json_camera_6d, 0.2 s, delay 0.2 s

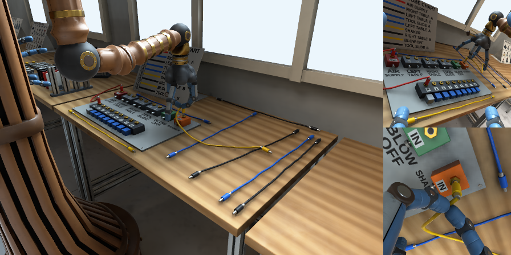R -42 -85 1110, 1 90 44, 91 18 -38, 0, tips 0 -9 166, 115 0 177, 0 9 166, -116 0 177. L -663 -279 1168, 98 -10 16, 4 -71 -70, 195, tips 0 110 179, 110 0 179, 0 -109 179, -109 0 179. Camera 505, 0 -90 -44
{"right": {"position": [-0.042, -0.085, 1.110], "rotation": [0.415, -0.402, 0.817, 0.910, 0.175, -0.376], "gripper": 0.000, "thumb": [0.000, -0.009, 0.166], "index": [0.115, 0.000, 0.177], "middle": [0.000, 0.009, 0.166], "ring": [-0.116, 0.000, 0.177]}, "left": {"position": [-0.663, -0.279, 1.168], "rotation": [-0.189, -0.698, 0.691, 0.044, -0.709, -0.704], "gripper": 0.195, "thumb": [0.000, 0.110, 0.179], "index": [0.110, 0.000, 0.179], "middle": [0.000, -0.109, 0.179], "ring": [-0.109, 0.000, 0.179]}}

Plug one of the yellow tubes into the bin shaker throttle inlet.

{"right": {"position": [-0.042, -0.082, 1.112], "rotation": [0.415, -0.401, 0.817, 0.910, 0.175, -0.376], "gripper": 0.000, "thumb": [0.000, 0.005, 0.154], "index": [0.115, 0.000, 0.177], "middle": [0.000, -0.012, 0.149], "ring": [-0.116, 0.000, 0.177]}, "left": {"position": [-0.663, -0.279, 1.168], "rotation": [-0.189, -0.697, 0.691, 0.044, -0.709, -0.703], "gripper": 0.195, "thumb": [0.000, 0.110, 0.179], "index": [0.110, 0.000, 0.179], "middle": [0.000, -0.110, 0.179], "ring": [-0.110, 0.000, 0.179]}}
